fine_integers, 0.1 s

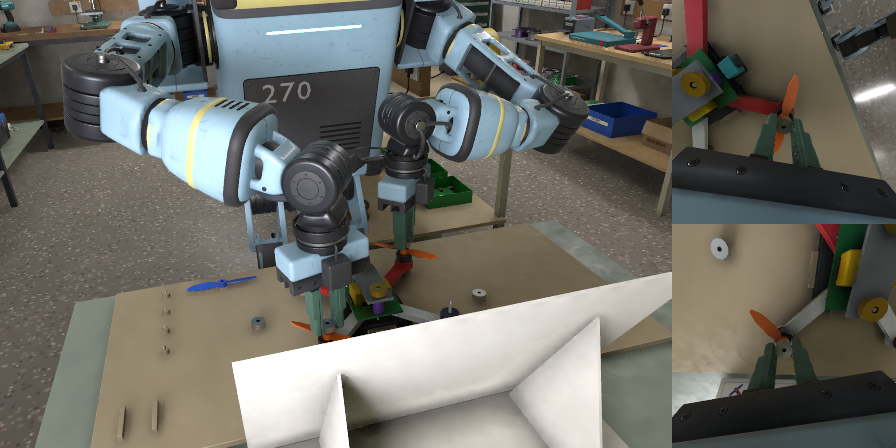R 550 -96 80, 0 0 -100, -26 97 0, 21. L 369 85 80, 0 0 -100, -72 70 0, 19. Base. Camera 1126 -220 525, -87 21 -45, 26 96 -4
55019,-9633,8006,4152,-31140,-38,2057,36905,8477,7986,12242,-28922,65,1937,0,0,0

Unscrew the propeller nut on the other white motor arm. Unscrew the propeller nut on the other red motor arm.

55113,-9680,7957,9287,-30007,-43,3557,36899,8467,7887,16894,-26486,52,3337,3,2,1
